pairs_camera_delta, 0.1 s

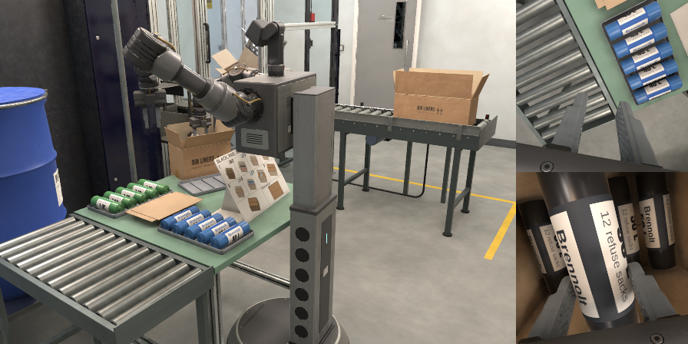R -309 -180 2473, -3 91 40, 84 -20 50, 54. L -381 -172 1657, 2 95 32, 97 -10 24, 30. Base. Camera 826, -2 -95 -32

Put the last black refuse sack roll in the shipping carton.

R: position x=+0 y=+48 z=+18 rotation rx=+0.2 ry=-0.1 rz=+0.2 grip=-9 | L: position x=+1 y=+0 z=+0 | base forward=+0 left=+0 turn_left=+0.0
